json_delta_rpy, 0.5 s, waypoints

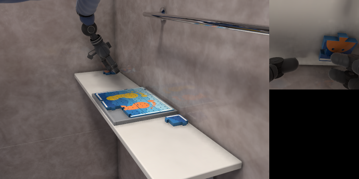R 827 262 27, 49 6 -87, -2 100 5, 53, tips 0 -39 163, 15 37 163, -15 37 163. Base. Camera 393 -1073 403, 36 87 -33, 92 -38 0

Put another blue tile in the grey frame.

{"arm": {"position": {"x": -42.0, "y": -41.5, "z": -3.0}, "rotation": {"roll": -0.5, "pitch": 0.1, "yaw": 0.1}, "thumb": {"thumb_x": 0.0, "thumb_y": -0.7, "thumb_z": 0.0}, "index": {"index_x": 0.0, "index_y": -0.8, "index_z": 2.1}, "middle": {"middle_x": 0.0, "middle_y": 0.0, "middle_z": -0.1}}}
